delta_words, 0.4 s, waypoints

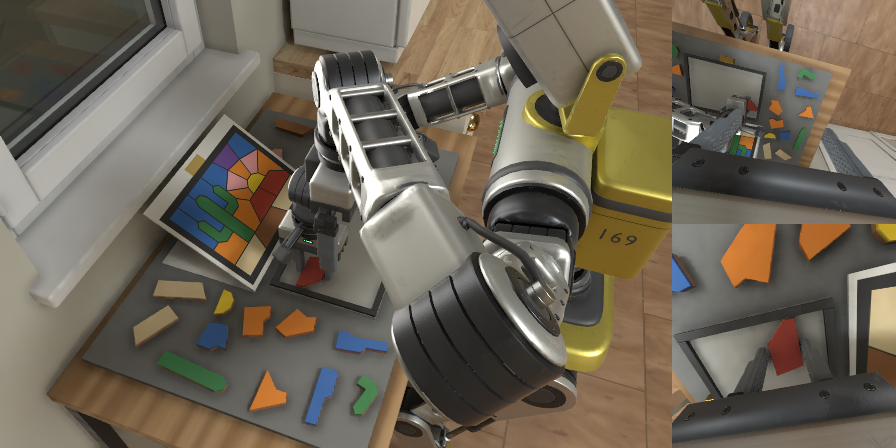R -36 801 598, 0 100 0, -94 0 34, 46. L 14 509 447, 0 100 0, -33 0 -94, 110. Base. Camera 839, 0 75 66, 100 0 0

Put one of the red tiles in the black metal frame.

R right 4 B500500500
